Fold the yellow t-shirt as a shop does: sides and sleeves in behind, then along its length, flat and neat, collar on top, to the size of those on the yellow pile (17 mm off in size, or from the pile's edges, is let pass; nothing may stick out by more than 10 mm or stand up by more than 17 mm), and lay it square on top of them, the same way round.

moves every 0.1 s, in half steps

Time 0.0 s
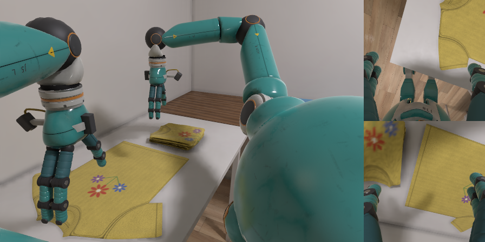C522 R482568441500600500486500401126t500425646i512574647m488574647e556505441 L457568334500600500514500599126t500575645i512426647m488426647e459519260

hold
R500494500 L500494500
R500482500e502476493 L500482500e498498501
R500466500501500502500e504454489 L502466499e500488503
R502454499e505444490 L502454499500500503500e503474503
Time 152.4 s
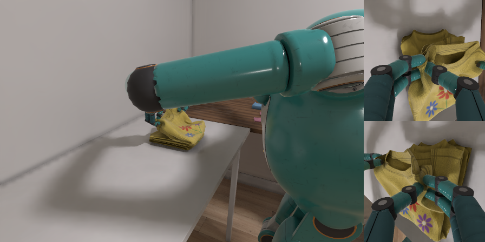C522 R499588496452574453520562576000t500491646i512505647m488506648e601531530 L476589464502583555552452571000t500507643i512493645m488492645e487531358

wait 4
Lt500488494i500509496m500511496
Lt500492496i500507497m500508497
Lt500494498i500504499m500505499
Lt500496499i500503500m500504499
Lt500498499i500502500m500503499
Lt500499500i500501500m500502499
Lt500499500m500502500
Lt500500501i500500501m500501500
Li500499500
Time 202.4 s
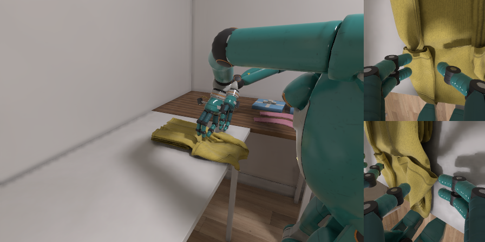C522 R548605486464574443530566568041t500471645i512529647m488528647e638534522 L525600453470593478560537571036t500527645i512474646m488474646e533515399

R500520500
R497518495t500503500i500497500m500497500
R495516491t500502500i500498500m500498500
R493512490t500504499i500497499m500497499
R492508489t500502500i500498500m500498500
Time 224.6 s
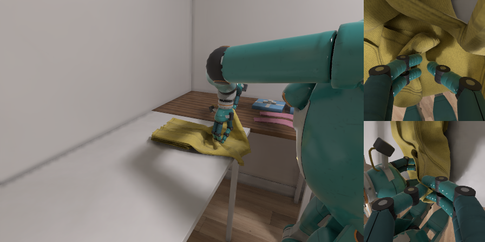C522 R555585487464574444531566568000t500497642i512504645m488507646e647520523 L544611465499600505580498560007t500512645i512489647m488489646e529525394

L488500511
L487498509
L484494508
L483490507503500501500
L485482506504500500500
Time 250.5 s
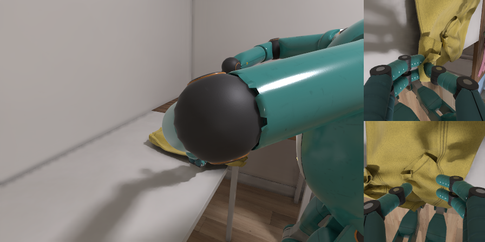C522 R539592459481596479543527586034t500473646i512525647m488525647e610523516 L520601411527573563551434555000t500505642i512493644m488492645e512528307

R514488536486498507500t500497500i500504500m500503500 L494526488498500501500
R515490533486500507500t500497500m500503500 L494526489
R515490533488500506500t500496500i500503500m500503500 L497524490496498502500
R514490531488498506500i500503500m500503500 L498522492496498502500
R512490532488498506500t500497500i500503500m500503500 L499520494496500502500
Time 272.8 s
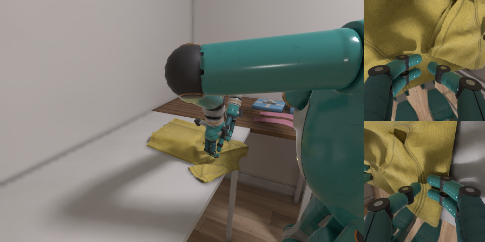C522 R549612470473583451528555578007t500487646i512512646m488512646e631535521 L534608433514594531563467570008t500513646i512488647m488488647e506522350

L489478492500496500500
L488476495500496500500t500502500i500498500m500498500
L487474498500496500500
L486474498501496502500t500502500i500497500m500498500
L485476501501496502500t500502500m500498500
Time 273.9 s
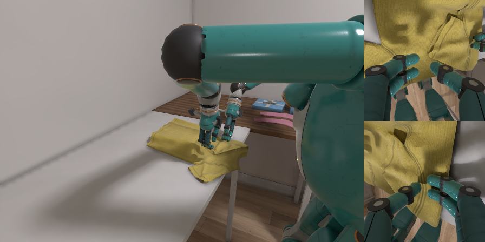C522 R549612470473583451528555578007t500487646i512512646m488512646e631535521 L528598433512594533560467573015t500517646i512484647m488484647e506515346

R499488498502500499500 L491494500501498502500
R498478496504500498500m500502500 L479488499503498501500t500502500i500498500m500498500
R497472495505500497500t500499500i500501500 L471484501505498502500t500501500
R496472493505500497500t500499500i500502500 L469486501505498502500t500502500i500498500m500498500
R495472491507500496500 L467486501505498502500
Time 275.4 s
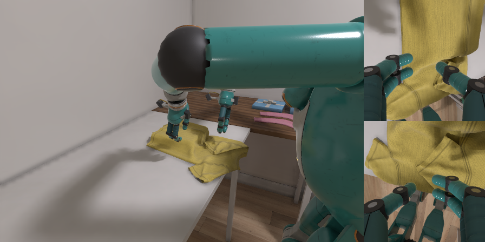C522 R540593449486595473530530590024t500479646i512519647m488520646e606524514 L499590436506586550556456570034t500526646i512475647m488475647e505516337

R477488442512496494500i500503500m500502500 L457500509510498502500t500503500i500497500m500497500
R475494443513496495500i500502500 L459502508509498500500t500503500i500497500m500497500
R474500446513496495500t500498500i500502500m500502500 L459500508509498500500t500503500i500497500m500497500
R478504448511496494500 L461502507510498502500t500503500i500497500m500497500
R480504449511498494500i500502500m500502500 L462500509510498502500t500503500i500497500m500497500
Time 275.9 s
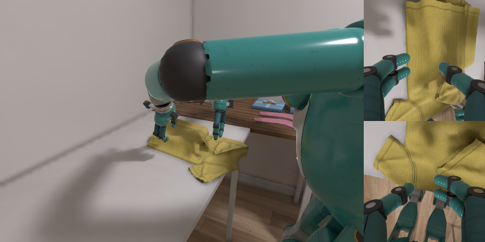C522 R533593435492598483528518594029t500477646i512522647m488522646e588523502 L488590439505582557554450567043t500530646i512471647m488471647e505520336

R479508448512498496500 L464500510509498500500t500503500i500497500m500497500
R479512446510496497500t500498500i500502500m500502500 L469498509507498501500t500503500i500497500m500497500
R477516447509496495500 L472502508507500501500
R477516447509496495500 L477500508507500501500
R479518448510498497500m500501500 L486502503
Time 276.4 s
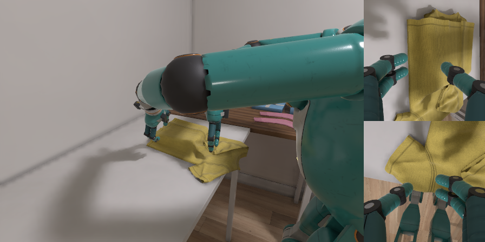C522 R527596420497600492526508596032t500475646i512524647m488524646e574524486 L481590441504578563554445564049t500533646i512468647m488468647e506525338

R480520449510498497500t500499500i500501500m500501500
R481522451509496495500
R481524451507496496500i500501500m500501500 L500500500
R481526451508498498500i500501500
R482526453508498498500t500499500i500501500m500501500
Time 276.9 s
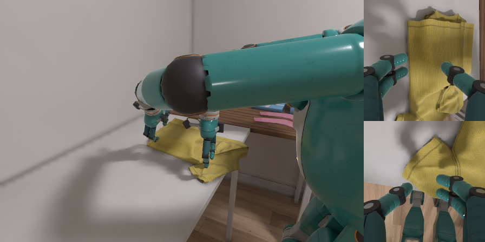C522 R522603407500600501523499597034t500474646i512525647m488525647e566527467 L480590441504578563554446564049t500533646i512468647m488468647e506525338

R486526456507498496500
R488524459505498497500
R492514477
R498504492
hold
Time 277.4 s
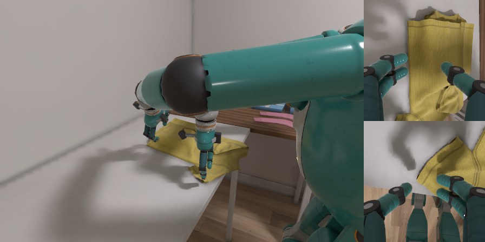C522 R520607401502600504522496597036t500473646i512526647m488526647e564530456 L480590441504578563554446564049t500533646i512468647m488468647e506525338

hold
R498510501500496500500
R497518504500492500500
R497520504500490500500
R497518504500492500500
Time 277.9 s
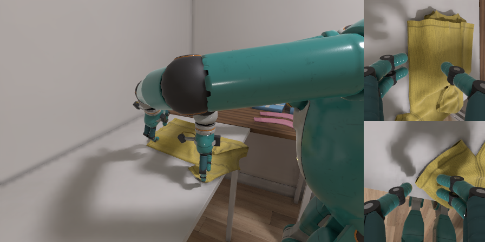C522 R519610401502600504517496599036t500473646i512526647m488526647e564532455 L480590441504578563554446564049t500533646i512468647m488468647e506525338

R498518501
R498516501498498501500
R498514501
R500512500
R499510498
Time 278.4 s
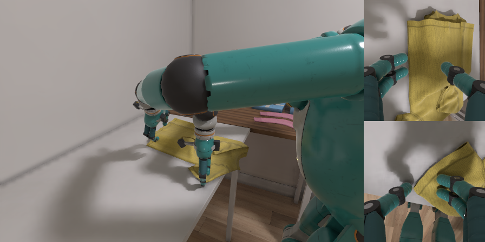C522 R519614401502600503515497599036t500473646i512526647m488526647e564534455 L480590441504578563554446564049t500533646i512468647m488468647e506525338

R499506498t500502500i500499500
R500504500m500499500
R500504504t500504500i500496500m500496500
R501504506t500505498i500496499m500496499
R502504508502500499500t500513496i500490498m500491498
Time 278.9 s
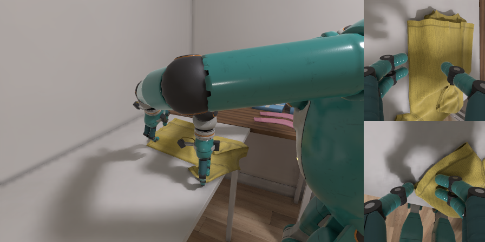C522 R519615402501600503515497599029t500477645i512523646m488523646e564534455 L480590441504578563554446564049t500533646i512468647m488468647e506525338

R502504508t500521492i500484495m500485495
R501502506t500521491i500483494m500484494
Rt500516493i500486495m500486495
R500500504t500509497i500491498m500490498
R500500504
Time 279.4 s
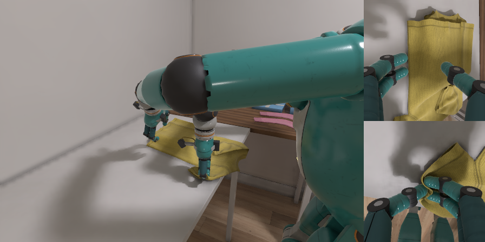C522 R519615403502600504515496599000t500496639i512507642m488509643e565534456 L480590441504578563554446564049t500533646i512468647m488468647e506525338

R500500504t500507498i500493498m500491498
R499500503t500508497i500492497m500491497
R499500503t500509496i500492497m500490496
Rt500510496m500490496
R501498502i500491497m500489496
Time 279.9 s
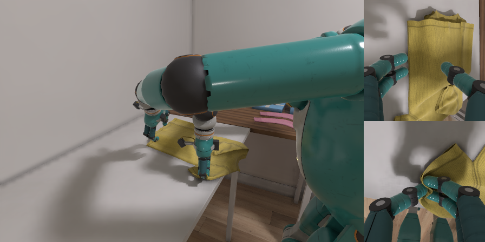C522 R519615404502600504515496599000t500496640i512507643m488509644e565534456 L480590441504578563554446564049t500533646i512468647m488468647e506525338

R501498502t500511495i500490496
R499498503t500511494m500487495
R501498502t500512494i500489496
R501498502
R501500502i500489495m500487494
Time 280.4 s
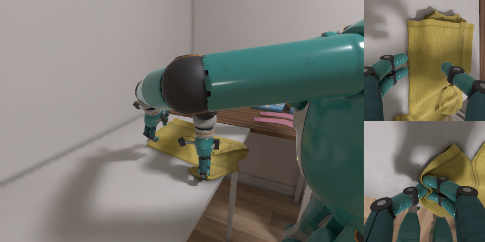C522 R519614405502600504515496599000t500496641i512506644m488509645e565534457 L480590441504578563554446564049t500533646i512468647m488468647e506525338

Rt500513493i500489495m500486494
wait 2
R501488502499500503500i500488495
R502476504498502505500
R504468507498502505500t500514493
R506466508498502505500m500486494
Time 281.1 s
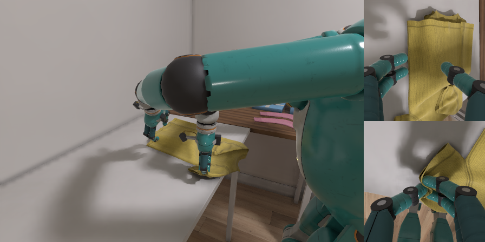C522 R520610405499600503516497599000t500496641i512505644m488509645e565531461 L480590441504578563554446564049t500533646i512468647m488468647e506525338

R506464511497504506500m500485493
R506464512497504506500t500514492i500488494
R508466511497506508500
R507466514497506508500m500484493
R507466517495506507500
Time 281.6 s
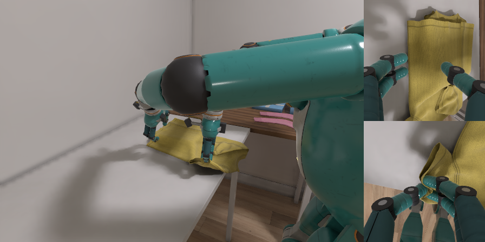C522 R522601409491600500520501598000t500497642i512505645m488509645e566525470 L480590441504578563554446564049t500533646i512468647m488468647e506525338

R507466519495506507500
R511468521496506509500t500515492i500487494
R515466524496508509500
R517466529493510508500
R521468532491510509500
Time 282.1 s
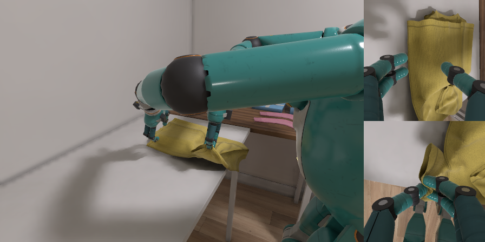C522 R525591415483598496527508596000t500497642i512505645m488509646e571520481 L480590441504578563554445564049t500533646i512468647m488468647e506525338

R522472534491510509500
R520478535490510507500m500483492
R521484536490510507500
R522490538489510506500
R521494541488510504500
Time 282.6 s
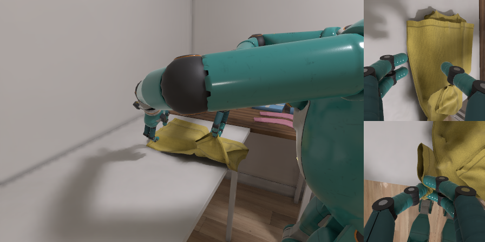C522 R531586424475596489535519592000t500497642i512505645m488509646e581518495 L480590441504578563554445564049t500533646i512468647m488468647e506525338

R519494542487510505500
R521498541487510505500
R523500540487508505500
R522500538486508503500
R519500537486508503500e554500539
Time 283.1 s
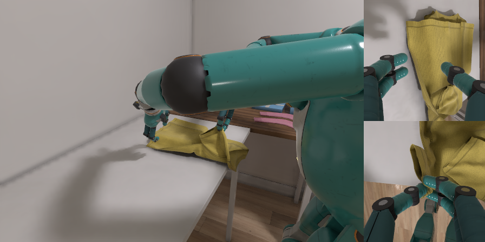C522 R536585435469593480541532585000t500497642i512505645m488509646e596521508 L480590441504578563554446564049t500533646i512468647m488468647e506525338

R518506535488508502500
R518510534488506502500i500487493
R516514530487506500500
R515516528488506499500
R515516528488506499500
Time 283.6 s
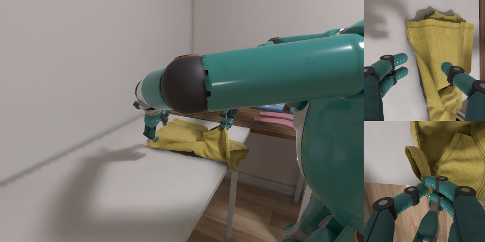C522 R541587443467590472546542579000t500497642i512505645m488509646e609522516 L480590441504578563554446564049t500533646i512468647m488468647e506525338

R514516527488504499500
R513518525490504498500
R511516521493504499500
R506510512496502500500
hold
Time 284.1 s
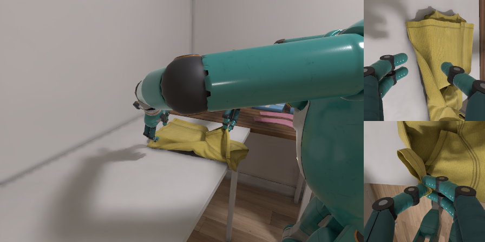C522 R544591449466587465549548573000t500497642i512505645m488509646e618524519 L480590441504578563554446564049t500533646i512468647m488468647e506525338

hold
R498500501
hold
R501500502
R503504505497502499500
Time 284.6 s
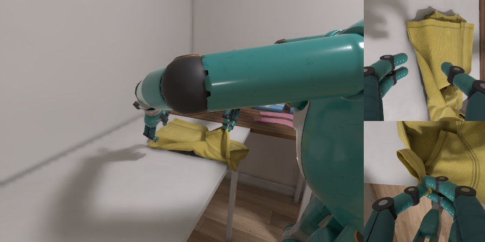C522 R544591449466587465549548573000t500497642i512505645m488509646e618524519 L480590441504578563554446564049t500533646i512468647m488468647e506525338

R506510512495502498500
R508514516492504497500
R510516520492504497500
R512518519490502498500
R512520519490502498500
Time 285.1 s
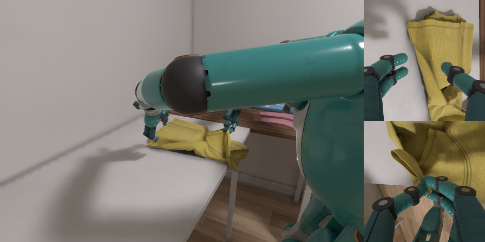C522 R546595453466585460552552568000t500497642i512505645m488509646e624526521 L480590441504578563554446564049t500533646i512468647m488468647e506525338

R510524520490504498500
R510524520490504498500
R511522517490502498500
R510522515492502497500
R508520511493502499500
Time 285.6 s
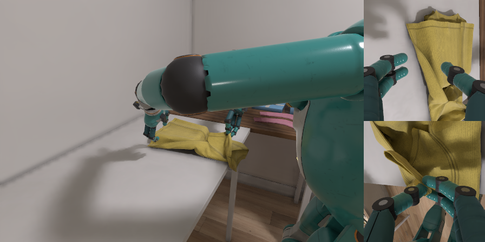C522 R549601458466582453554557562000t500497642i512505645m488509646e629528522 L480590441504578563554446564049t500533646i512468647m488468647e506525338

R505518509495502498500e507502501
R503510505
hold
R502502499500500500500
R500500500
